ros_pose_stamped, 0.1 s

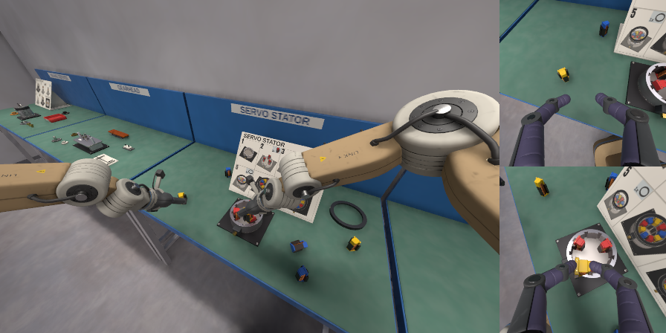R 487 -5 141, 48 33 -82, 56 -83 0, 17, tips 0 -17 144, 0 17 145. L 526 259 150, 65 -11 -75, -17 -99 0, 38, tips 0 28 146, 0 -27 146. Base. Head -1 37. Camera 107 -1 613, 80 -2 -60, -2 -100 0
right_pose: {position: {x: 0.4866, y: -0.0053, z: 0.1406}, orientation: {x: -0.912, y: -0.277, z: -0.289, w: 0.090}}
right_gripper: {position: 0.0168}
right_thumb: {thumb_x: 0.0000, thumb_y: -0.0169, thumb_z: 0.1444}
right_index: {index_x: 0.0000, index_y: 0.0166, index_z: 0.1452}
left_pose: {position: {x: 0.5258, y: 0.2589, z: 0.1503}, orientation: {x: 0.933, y: -0.081, z: 0.349, w: 0.031}}
left_gripper: {position: 0.0383}
left_thumb: {thumb_x: 0.0000, thumb_y: 0.0279, thumb_z: 0.1459}
left_index: {index_x: 0.0000, index_y: -0.0270, index_z: 0.1464}
base: {forward: 0.0000, left: 0.0000, turn_left: 0.000}
head: {pan: -0.023, tilt: 0.640}

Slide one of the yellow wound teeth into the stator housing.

right_pose: {position: {x: 0.5098, y: 0.0243, z: 0.1365}, orientation: {x: -0.883, y: -0.324, z: -0.318, w: 0.121}}
right_gripper: {position: 0.0022}
right_thumb: {thumb_x: 0.0000, thumb_y: 0.0130, thumb_z: 0.1275}
right_index: {index_x: 0.0000, index_y: -0.0255, index_z: 0.1178}
left_pose: {position: {x: 0.5259, y: 0.2590, z: 0.1503}, orientation: {x: 0.933, y: -0.080, z: 0.349, w: 0.031}}
left_gripper: {position: 0.0386}
left_index: {index_x: 0.0000, index_y: -0.0279, index_z: 0.1460}
base: {forward: 0.0000, left: 0.0001, turn_left: 0.000}
